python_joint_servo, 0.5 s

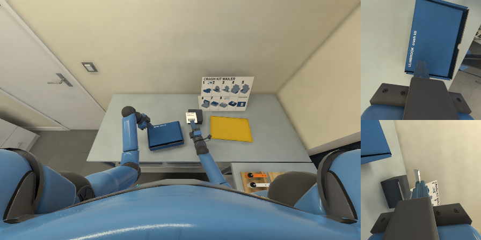R joints -17 -10 82 9 19 -99, 545 -86 157, 97 24 0, 0 0 100, 0. L joints 10 11 94 23 -102 -82, 513 209 145, 9 -37 -93, -97 -23 0, 0. Torso joints 843. Base. Head 0 58. Camera 99 0 904, 53 0 -85, 0 -100 0
right.servo_j([-0.296, -0.183, 1.428, 0.159, 0.330, -1.723])
right.gripper.move(0.000)
left.servo_j([0.179, 0.187, 1.639, 0.396, -1.788, -1.428])
left.gripper.move(0.000)
torso.move(0.843)
base.move(0.000, 0.000, 0.000)
head.move(0.000, 1.013)

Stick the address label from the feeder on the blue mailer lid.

right.servo_j([-0.355, -0.192, 1.429, 0.260, 0.340, -1.816])
